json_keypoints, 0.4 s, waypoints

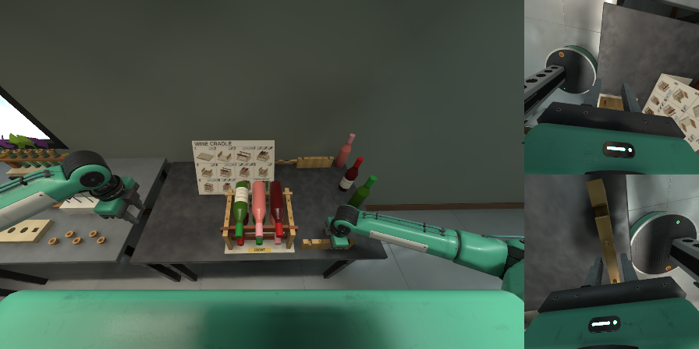R 398 -284 77, -1 0 -100, -100 -2 1, 34. L 400 399 321, 0 0 -100, 100 2 0, 38. Base. Head 0 49. Camera 132 0 827, 65 0 -76, 0 -100 0
{"right": {"points": [398.9, -283.3, 197.0, 425.0, -283.0, 76.8, 371.2, -284.0, 77.2]}, "left": {"points": [400.0, 398.7, 441.2, 429.2, 399.1, 321.2, 370.9, 398.1, 321.2]}, "base": [0.0, 0.0, 0.000], "head": [-0.001, 0.860]}

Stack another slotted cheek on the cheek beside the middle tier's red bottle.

{"right": {"points": [397.0, -281.2, 181.0, 425.0, -281.1, 61.3, 371.2, -281.9, 60.8]}, "left": {"points": [399.8, 399.4, 441.5, 428.9, 399.8, 321.5, 370.6, 398.8, 321.5]}, "base": [-0.1, -0.2, 0.000], "head": [0.001, 0.862]}
